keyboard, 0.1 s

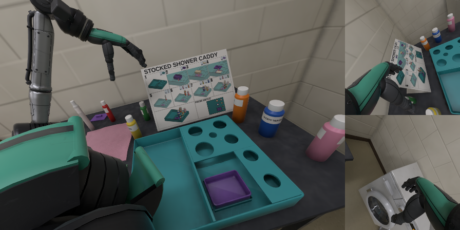R 512 221 -95, 15 97 -21, 81 0 58, 82, tips 15 -2 124, 21 95 125, 3 95 125, -13 95 121, -27 96 106. L -171 99 436, 4 100 7, -83 8 -55, 96, tips 15 12 123, 21 -106 124, 4 -106 125, -13 -107 122, -28 -104 102. Base. Head 54 29. Camera 407, -11 58 81, 98 18 0

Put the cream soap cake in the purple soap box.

L> a15 f10 w13 i1 l1
